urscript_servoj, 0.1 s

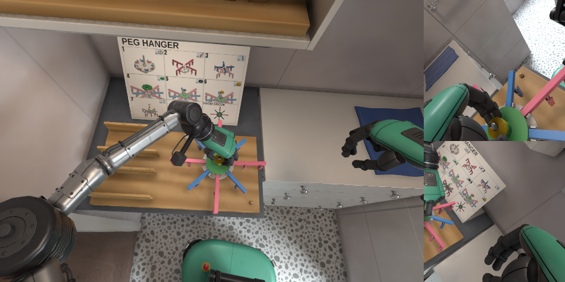R joints 108 49 -89 115 -97 68 -140, 450 -67 361, -1 0 -100, 86 50 0, 10, tips 15 34 124, 24 59 125, 7 59 125, -10 40 66, -21 39 59. L joints 85 55 -98 87 123 -64 -75, 465 200 144, 0 2 -100, 9 100 2, 22, tips 17 -30 124, 23 -68 125, 6 -67 125, -10 -42 56, -22 -42 51. Torso joints 395. Base. Camera 256 215 747, 40 2 -92, 18 -98 6
servoj([1.8876, 0.8515, -1.5570, 2.0116, -1.6844, 1.1952, -2.4355]) # right
rq_move(229) # right
set_thumb([0.015, 0.034, 0.124]) # right
set_index([0.024, 0.059, 0.125]) # right
set_middle([0.007, 0.059, 0.125]) # right
set_ring([-0.010, 0.040, 0.066]) # right
set_little([-0.021, 0.039, 0.059]) # right
servoj([1.4862, 0.9611, -1.7177, 1.5151, 2.1464, -1.1132, -1.3123]) # left
rq_move(196) # left
set_thumb([0.017, -0.030, 0.124]) # left
set_index([0.023, -0.068, 0.125]) # left
set_middle([0.006, -0.067, 0.125]) # left
set_ring([-0.010, -0.042, 0.056]) # left
set_little([-0.022, -0.042, 0.051]) # left
set_torso([0.395])
set_base([0.000, 0.000, 0.0000])

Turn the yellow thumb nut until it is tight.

servoj([1.8872, 0.8507, -1.5572, 2.0113, -1.6844, 1.1952, -2.4352]) # right
rq_move(230) # right
set_little([-0.021, 0.039, 0.060]) # right
servoj([1.4568, 0.8002, -1.6713, 1.3030, 2.1772, -1.4084, -1.6661]) # left
rq_move(235) # left
set_thumb([0.015, -0.043, 0.120]) # left
set_index([0.022, -0.061, 0.124]) # left
set_middle([0.006, -0.059, 0.122]) # left
set_base([0.000, 0.000, 0.0001])
